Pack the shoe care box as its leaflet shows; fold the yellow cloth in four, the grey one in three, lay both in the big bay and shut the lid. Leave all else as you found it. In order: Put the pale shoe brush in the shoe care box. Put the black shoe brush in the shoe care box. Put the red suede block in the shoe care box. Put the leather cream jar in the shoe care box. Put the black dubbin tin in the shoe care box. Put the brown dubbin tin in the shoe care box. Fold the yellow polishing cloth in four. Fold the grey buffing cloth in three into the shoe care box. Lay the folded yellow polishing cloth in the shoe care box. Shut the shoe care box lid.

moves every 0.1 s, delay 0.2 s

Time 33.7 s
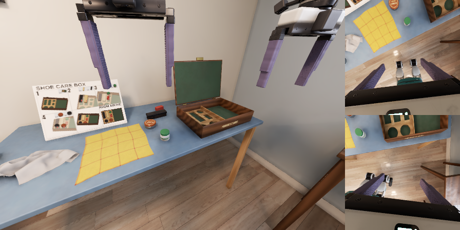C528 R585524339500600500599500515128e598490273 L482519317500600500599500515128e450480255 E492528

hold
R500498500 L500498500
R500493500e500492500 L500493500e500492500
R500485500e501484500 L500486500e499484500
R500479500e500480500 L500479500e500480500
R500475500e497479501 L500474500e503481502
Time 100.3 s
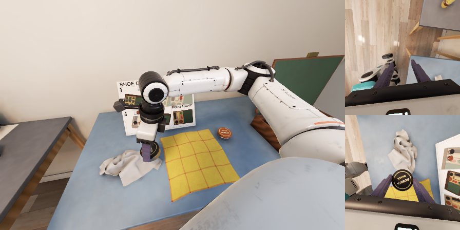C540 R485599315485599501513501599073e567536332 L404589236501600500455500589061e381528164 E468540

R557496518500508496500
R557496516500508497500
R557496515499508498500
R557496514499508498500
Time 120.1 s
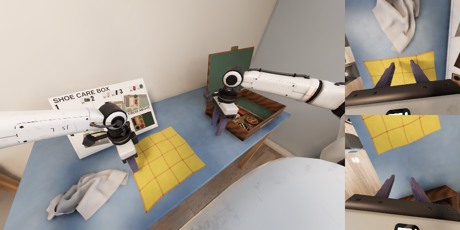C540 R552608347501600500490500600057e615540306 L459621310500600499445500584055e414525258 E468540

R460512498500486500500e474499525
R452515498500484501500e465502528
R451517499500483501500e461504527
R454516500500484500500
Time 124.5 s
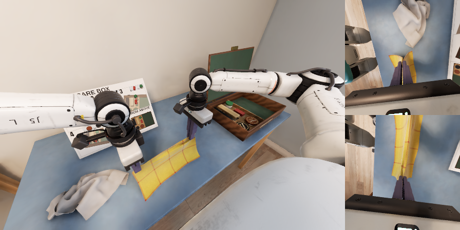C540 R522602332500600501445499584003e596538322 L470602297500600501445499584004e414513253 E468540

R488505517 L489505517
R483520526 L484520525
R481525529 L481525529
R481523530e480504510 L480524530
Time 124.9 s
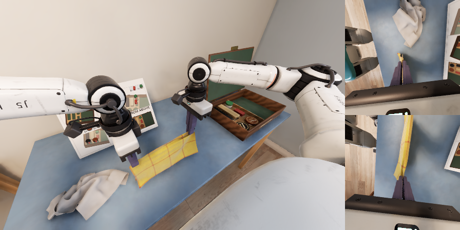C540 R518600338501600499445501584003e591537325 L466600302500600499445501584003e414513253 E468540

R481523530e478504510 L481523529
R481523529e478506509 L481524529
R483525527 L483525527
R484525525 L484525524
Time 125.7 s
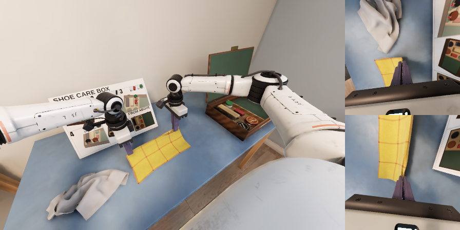C540 R503622361501600499445501584003e571544332 L451622325500600499445501584003e419533262 E468540

R493509511 L493510510
R494505509501500500536 L494505510501500501536
R492505512 L493505512
R490506515500500500535 L491506515500500500510
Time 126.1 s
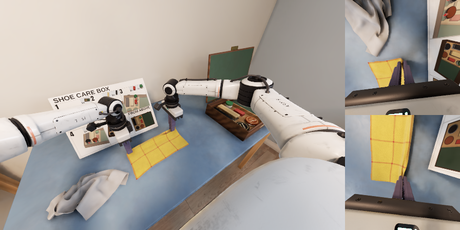C540 R500627366500600499445501584003e566547332 L448627330500600499445501584019e422538263 E468540

R489498516 L489498517
R490488515 L490486516
R493473511501500501500e491486502 L493473510
R495464504501498501503 L496464504
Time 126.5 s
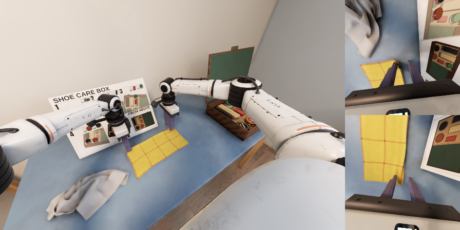C540 R495626373501600499445501584040e557547333 L443626338500600499445501584040e430542266 E468540

R495469496501491500500 L495469492501498501500
R494480488500483499504 L495480480500497500500
R492493481500475500500 L494492473500497500500
R490503477500470500504 L495501469500496500500
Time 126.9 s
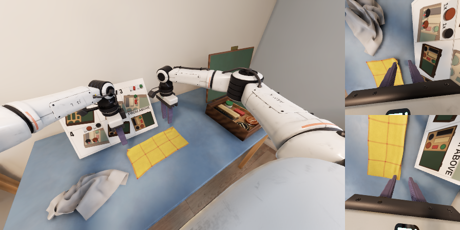C540 R493613372500600500434500575047e557541334 L441613335500600500444500583040e422533263 E468540

R490507475500469500500 L496505469499496499500e473486482
R490507474499469500504 L495504470499496499500e477488483
R491507474499469500500e500500500 L495504468500496500500e477490482
R491507475500469500503e499500500 L495505466500496500500e478490481
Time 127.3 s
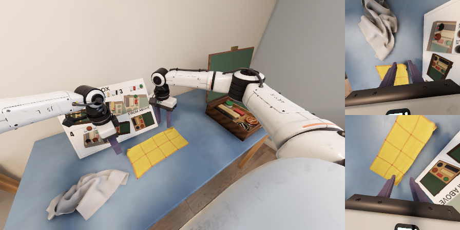C540 R488615361500600500407500537055e558542333 L439614321500600500439500579040e409526255 E468540

R491506475500469500500e498501500 L495504468499496499500
R491507475499469500500 L495505470499496500500
R490507475499469500500 L495505470499496500500
R490507475500470500500 L495504469499496500500
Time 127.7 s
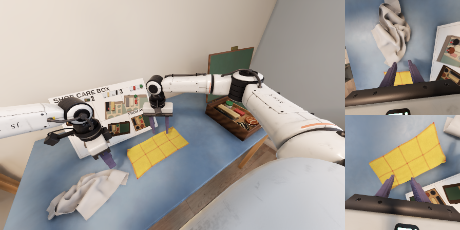C540 R484618350500600500401500489058e557543334 L437616307500600501434499575040e400522246 E468540

R491506477500472500500 L495504468499496500500
R493505481500476500500 L495505467499496500500
R496503489500487500500 L495505469500496500500
L496504470500496499500
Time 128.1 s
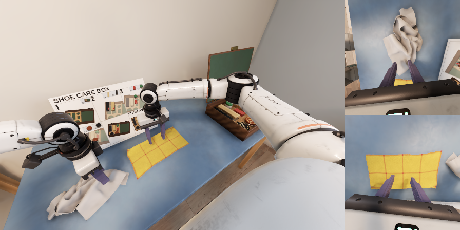C540 R480621340500600501415501448058e555545333 L434618293500600500429500571040e394520238 E468540

R500500500499500500500 L495505466499496499500
L494505463499496500500
L495504468499496500500
L497503477499497500500
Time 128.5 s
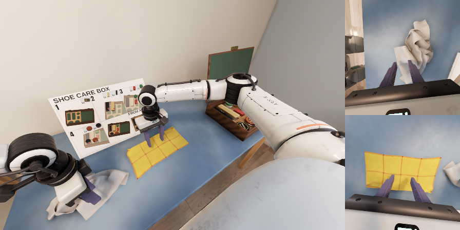C540 R480621339500600500416500445058e554545333 L432620277500600500425500566040e387519227 E468540

L498502488
hold
L500500499500500500500
hold
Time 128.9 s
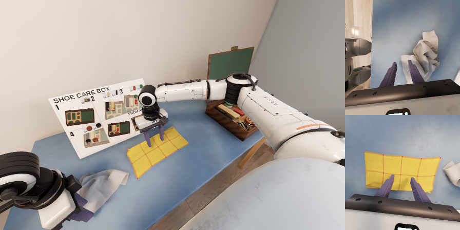C540 R480621339500600500416500445058e554545333 L431621271500600500423500564040e385519223 E468540

L500500500
R501501500
R503507500500498500500
R505514499500495500500
R506519499500495500500e503504500
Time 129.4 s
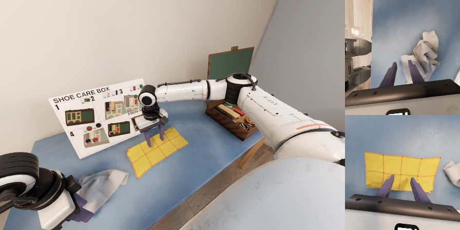C540 R480622339500600500416500445058e555545333 L431621271500600500423500564040e385519223 E468540

R505521500500496500500 Le502498502
R502517500
R501513500
R500508499
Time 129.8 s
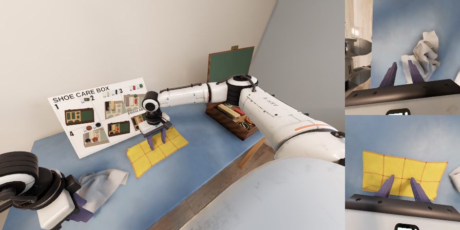C540 R483630338501600500420500440058e556547333 L431621271500600500423500564040e385518223 E468540

R500503500500500500490
R500503500500500500490
R499503501500500500490
hold
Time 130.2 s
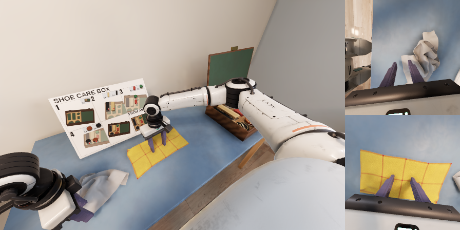C540 R483632339500600500420500440058e556548333 L431621271500600500423500564040e385518223 E468540

R499503501500500500490
R499503501500500500490
R499503501500500500490
R500503501500500500490
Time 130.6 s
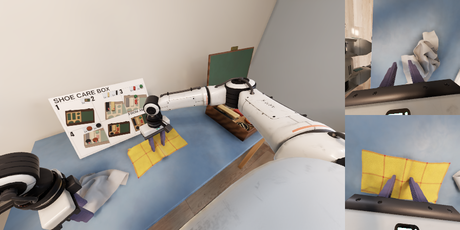C540 R482632339500600500420500439043e555548333 L431621271500600500423500564040e385518223 E468540

R500503501500500500490
R500503501500500500490
R500503500500500500490
R500503500500500500490
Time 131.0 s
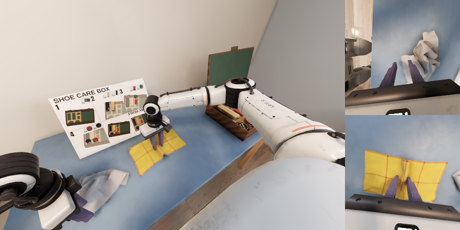C540 R482632339500600500421500439024e555548333 L431621271500600500423500564040e385518223 E468540

R500503500500501500490
R501503500500501500493
R501503500500500500495
hold
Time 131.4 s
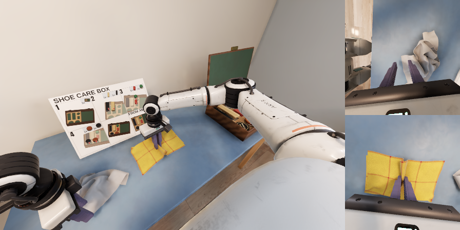C540 R482632339499600500420500440006e555548333 L431621271500600500423500564040e385518223 E468540

hold
R501492499
R500478498
R498463498
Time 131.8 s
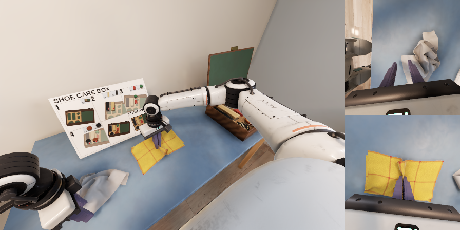C540 R482631339500600500420500440004e555548333 L431621271500600500423500564040e385518223 E468540

R497454498
R497450497
R498450497
R498451498
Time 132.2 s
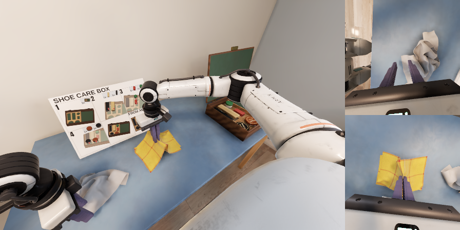C540 R481611338499600500420500440004e556540334 L431621271500600500423500564040e385518223 E468540

R499455499e495479499
R510476507e505487499
R521499516e518499499
R527516521e524508499
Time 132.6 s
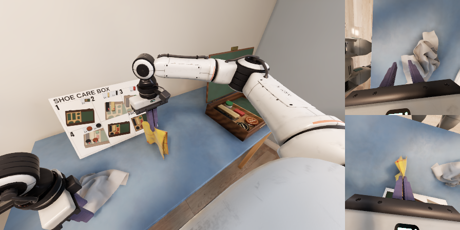C540 R482594339500600501420500440004e557532333 L431621271500600500423500564040e385518224 E468540

R529522522e525509498
R530524521500500499500
R529523522
R528524521
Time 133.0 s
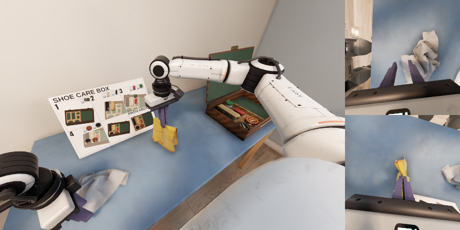C540 R495601348500600500420500440004e568535332 L431620271500600500423500564040e385518223 E468540

R527525521
R525525519
R524525518
R523526517
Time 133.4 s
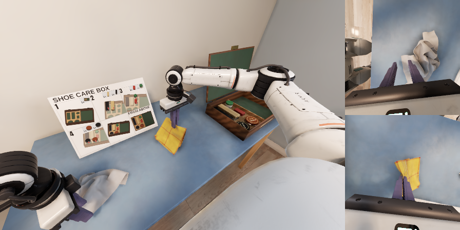C540 R507612357500600500420500440004e576540331 L431620271500600500423500564040e385518223 E468540

R522526517
R519522514e508504497
R515517511500500500523
R511510509
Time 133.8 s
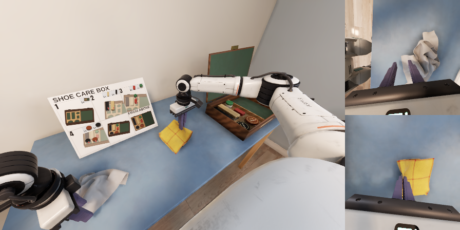C540 R516624364500600500420500440004e581544329 L431620271500600500423500564040e385518223 E468540

R510506507501500500536
R511505509
R514505511500500500500
R516496512
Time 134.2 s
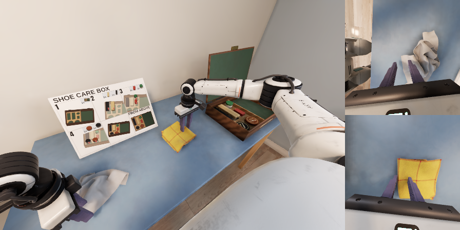C540 R521628368500600500420500440040e583545328 L431621271500600500423500564040e385518223 E468540

R514483511
R508470506500502500500
R502463500500506500500
R494470492500516500500
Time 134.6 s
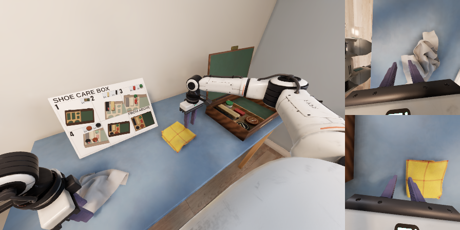C540 R527621373500600500420500441040e586543327 L431621271500600500423500564040e385518223 E468540

R486483484500528500500e499491502
R481494480500534499500
R479499478500536500500
R479503477499537500500
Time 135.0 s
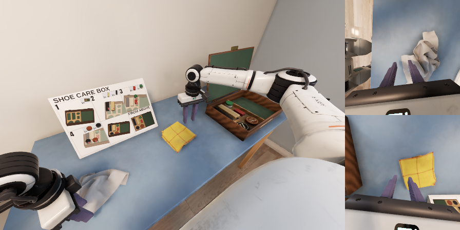C540 R522612367500600501403500474040e586540327 L431621271500600500423500564040e385518223 E468540

R479503477499537500500
R479502478500535500500
R480502479500534500500e490498504
R481503479500535500500
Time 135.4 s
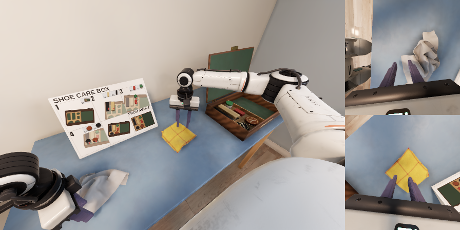C540 R512613357500600500404500529040e582541329 L431621271500600500423500564040e385518223 E468540

R480502479500536500500
R480502479500535500500
R480502479500534501500
R480503478500535501500e485500504
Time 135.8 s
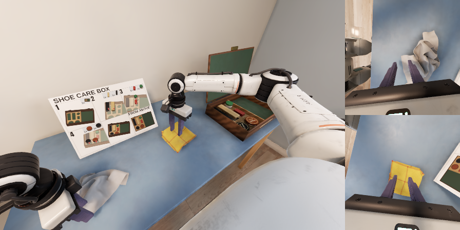C540 R504614347501600501433500574040e576541331 L431621271500600500423500564040e385518223 E468540

R480503478499536500500e483500504
R480502478499536500500e481500504
R480502478500536500500
R480502478500535500500
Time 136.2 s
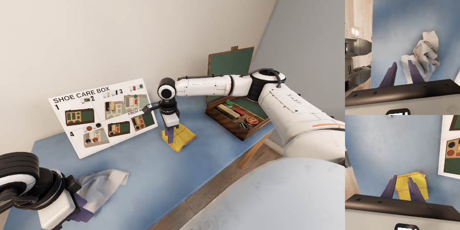C540 R496615339500600500475500597040e571541332 L431621271500600500423500564040e385518223 E468540

R480502479500535501500
R480503479500536501500
R480503478500536500500
R480502478499535500500e478500501
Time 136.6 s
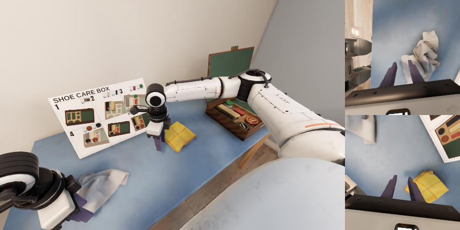C540 R486616328500600501535500594040e560543333 L431621271500600500423500564040e385518223 E468540

R480502479499535501500
R480502479500535500500
R479502478500536500500
R479503478500537500500
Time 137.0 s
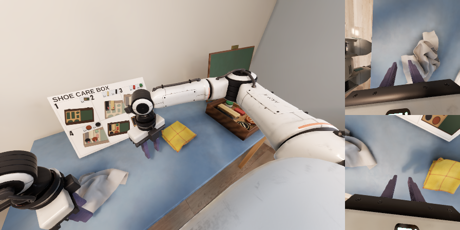C540 R477616318500600500579500562040e550542333 L431620271500600500423500564040e385517223 E468540

R480503478500536501500
R482502480500533501500
R485501484500527501500
R491501491500515500500
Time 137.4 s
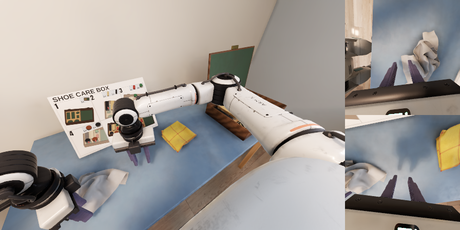C540 R468617308500600500599500512040e539545332 L431620271500600500423500564040e385517223 E468540

R497500497500505500500
hold
hold
L498507499
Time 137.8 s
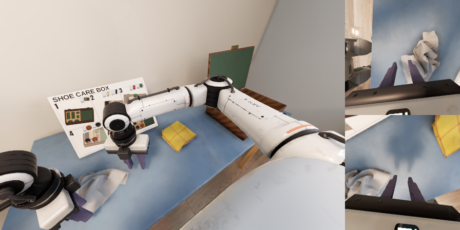C540 R465617306500600500600500498040e536545331 L431620271500600500423500564040e385517223 E468540

L495515497
L495520497
L497520498e497515502
L499517498e497517502
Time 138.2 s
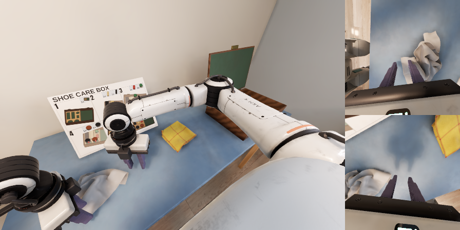C540 R465617306500600500600500498040e536545331 L430625270500600500423500564040e384520223 E468540

L499513499e496515499
R500501500 L499507500
L500503500500500500485
hold
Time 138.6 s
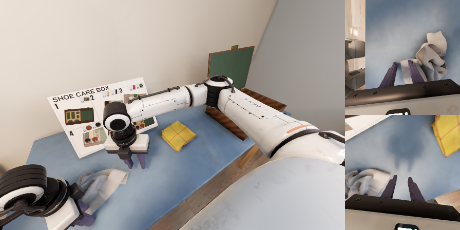C540 R465617306500600500600500499040e536545331 L429630270500600500423500564040e383526223 E468540

L501503501500500500473
hold
L502503499499500499490
L502503499499500499493
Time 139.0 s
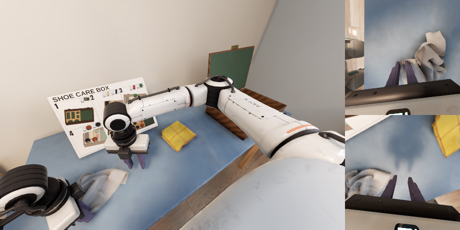C540 R465617306500600500600500498040e536546331 L429630271499600501423499564013e383526224 E468540

hold
hold
L501490500
L500477502500500498500
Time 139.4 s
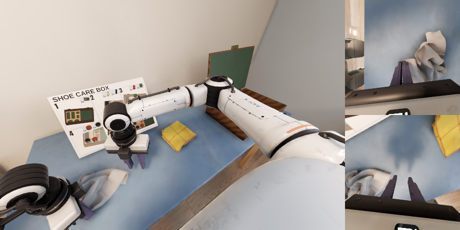C540 R465617306500600500600500498040e536546331 L429630271499600501423499564004e383526224 E468540

L496470512503500494495
R499500499 L494471521506500490500
R492501495 L491477528508500487500
R485503491 L490484532509500485500
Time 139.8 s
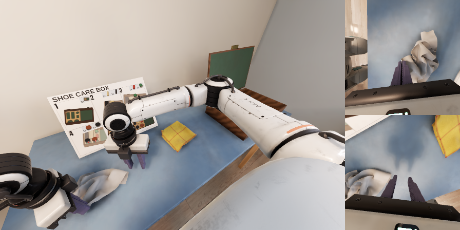C540 R465617306500600500600500499040e536545331 L428619276508600505423503564002e381523217 E468540

R479504488 L489488533509500484500
R477505485 L489488533510500485500
R480505487 L490488529509500487500
R485503490 L492490522507500489500
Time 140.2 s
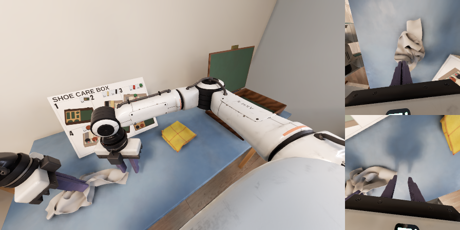C540 R457619301501600500600499498040e526547328 L423612290531593518425512565002e378529209 E468540

R492501495 L495495512504500494500
L499499504e500499500
R500500500 L501500501e500496499
hold
